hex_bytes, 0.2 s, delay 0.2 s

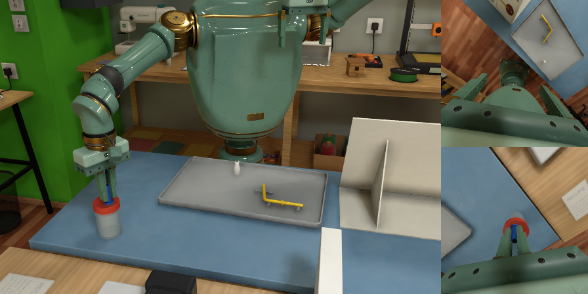R -259 491 804, 0 100 0, -67 -1 -74, 11. L 221 227 1154, 0 100 0, -96 0 -27, 110. Base. Camera 1421, -1 43 90, 100 1 0

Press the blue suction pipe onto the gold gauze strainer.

8008017CE7F1805803BAD800800800800800800000800800800
